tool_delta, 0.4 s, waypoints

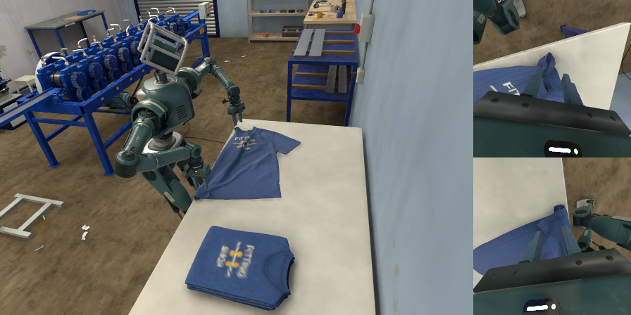R -235 951 1114, 5 100 -1, -96 5 27, 38. L -56 949 1722, 6 100 -2, 70 -2 72, 39. Base. Camera 1817, -4 58 81, 100 7 0

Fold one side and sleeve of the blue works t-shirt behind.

R500493475500500500504 L493503476500500489504 B500500500
